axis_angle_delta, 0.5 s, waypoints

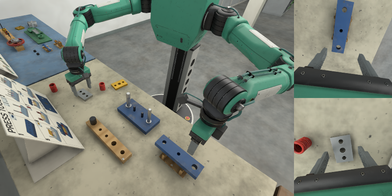R 680 -186 46, 0 0 -100, 100 2 0, 75. L 664 437 179, 1 0 -100, -100 10 -1, 80. Camera 997 453 631, -59 -41 -70, -61 79 6

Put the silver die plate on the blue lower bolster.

right position: -0.2 -0.5 -3.3; rotation: -0.27 0.96 -0.12 0.2; gripper: 7.3
left position: 0.0 0.0 0.0
